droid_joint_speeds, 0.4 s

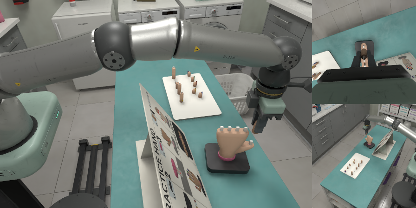R joints 9 70 11 33 -11 76 8, 769 -80 175, 2 0 -100, -20 -98 0, 19. Torso joints 592. Base. Camera 448 -473 623, 6 77 -64, 99 -12 -5

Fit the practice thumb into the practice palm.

[-0.01, 0.05, -0.02, 0.07, -0.01, -0.12, 0.00, 1.00, 0.000, 0.000, 0.000, 0.000]
